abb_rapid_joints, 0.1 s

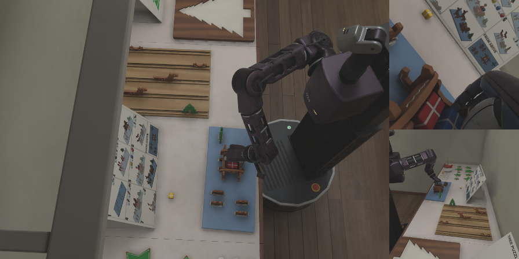R joints 106 -13 -129 101 77 -80 134, 425 58 77, -7 -20 -98, 93 -38 2, 21, tips 12 16 104, 12 62 105, 5 38 53, -8 36 47, -18 35 43. Torso joints 655. Base. Camera 705 425 1485, -12 -35 -93, -95 30 0
MoveAbsJ [106.2,-12.7,-129.4,101.4,77.2,-79.7,133.6], vmax, fine, tool0;
g_MoveTo 21.4;
Set_thumb [12.3,16.0,104.4];
Set_index [12.5,61.8,105.2];
Set_middle [5.3,38.2,52.6];
Set_ring [-8.3,35.7,47.2];
Set_little [-18.3,35.1,43.0];
Set_torso [654.5];
Set_base [0.0,0.0,0.0];

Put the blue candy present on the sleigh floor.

MoveAbsJ [106.1,-12.7,-129.4,101.3,77.2,-79.7,133.4], vmax, fine, tool0;
g_MoveTo 6.2;
Set_thumb [13.0,19.7,103.8];
Set_index [12.4,57.7,104.7];
Set_middle [5.4,38.2,52.5];
Set_ring [-8.4,35.7,47.2];
Set_little [-18.0,35.1,43.0];
Set_base [0.1,0.0,0.0];
